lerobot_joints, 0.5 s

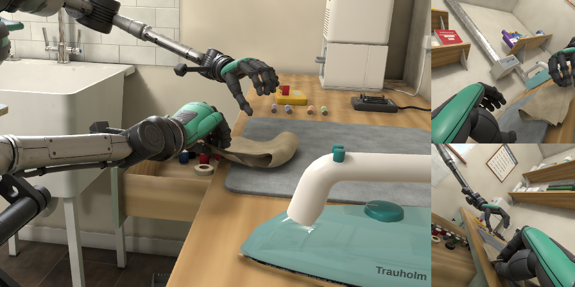R joints 63 40 -85 102 -152 -6 -148, 480 91 206, 29 67 -68, 26 63 73, 0, tips 13 35 125, 17 50 125, 4 51 127, -13 48 122, -27 48 110. L joints 48 75 -61 89 7 41 63, 550 277 251, 48 -60 -64, -39 51 -77, 52, tips 15 -13 124, 21 -80 125, 4 -80 125, -13 -81 122, -27 -83 109. Torso joints 245. Camera 607 -720 471, -13 94 -31, 99 15 3
{"right_j1.pos": 62.6, "right_j2.pos": 40.1, "right_j3.pos": -84.8, "right_j4.pos": 102.2, "right_j5.pos": -151.7, "right_j6.pos": -6.0, "right_j7.pos": -148.5, "right_grip.pos": 0, "right_thumb_x.pos": 13.2, "right_thumb_y.pos": 35.3, "right_thumb_z.pos": 125.4, "right_index_x.pos": 16.9, "right_index_y.pos": 50.1, "right_index_z.pos": 125.2, "right_middle_x.pos": 3.8, "right_middle_y.pos": 50.9, "right_middle_z.pos": 126.6, "right_ring_x.pos": -12.6, "right_ring_y.pos": 48.3, "right_ring_z.pos": 122.2, "right_little_x.pos": -27.3, "right_little_y.pos": 48.5, "right_little_z.pos": 109.6, "left_j1.pos": 47.7, "left_j2.pos": 75.2, "left_j3.pos": -61.0, "left_j4.pos": 89.3, "left_j5.pos": 7.1, "left_j6.pos": 41.4, "left_j7.pos": 63.1, "left_grip.pos": 54, "left_thumb_x.pos": 15.1, "left_thumb_y.pos": -13.3, "left_thumb_z.pos": 124.5, "left_index_x.pos": 20.7, "left_index_y.pos": -80.2, "left_index_z.pos": 125.1, "left_middle_x.pos": 4.1, "left_middle_y.pos": -80.3, "left_middle_z.pos": 125.1, "left_ring_x.pos": -12.8, "left_ring_y.pos": -80.9, "left_ring_z.pos": 121.8, "left_little_x.pos": -27.4, "left_little_y.pos": -83.2, "left_little_z.pos": 109.3, "t1.pos": 244.8}

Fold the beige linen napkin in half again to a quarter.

{"right_j1.pos": 61.6, "right_j2.pos": 42.9, "right_j3.pos": -84.9, "right_j4.pos": 105.4, "right_j5.pos": -152.1, "right_j6.pos": -6.5, "right_j7.pos": -148.9, "right_grip.pos": 0, "right_thumb_x.pos": 17.1, "right_thumb_y.pos": 60.8, "right_thumb_z.pos": 115.7, "right_index_x.pos": 19.2, "right_index_y.pos": 36.6, "right_index_z.pos": 119.7, "right_middle_x.pos": 4.4, "right_middle_y.pos": 42.8, "right_middle_z.pos": 122.5, "right_ring_x.pos": -12.3, "right_ring_y.pos": 46.7, "right_ring_z.pos": 121.5, "right_little_x.pos": -27.2, "right_little_y.pos": 48.5, "right_little_z.pos": 109.6, "left_j1.pos": 58.9, "left_j2.pos": 62.6, "left_j3.pos": -66.1, "left_j4.pos": 73.9, "left_j5.pos": -8.9, "left_j6.pos": 58.0, "left_j7.pos": 74.6, "left_grip.pos": 54, "left_thumb_x.pos": 15.0, "left_thumb_y.pos": -13.6, "left_thumb_z.pos": 124.5, "left_index_x.pos": 20.7, "left_index_y.pos": -80.8, "left_index_z.pos": 124.9, "left_middle_x.pos": 4.1, "left_middle_y.pos": -79.5, "left_middle_z.pos": 125.4, "left_ring_x.pos": -12.8, "left_ring_y.pos": -80.8, "left_ring_z.pos": 121.8, "left_little_x.pos": -27.3, "left_little_y.pos": -83.1, "left_little_z.pos": 109.0, "t1.pos": 244.8}
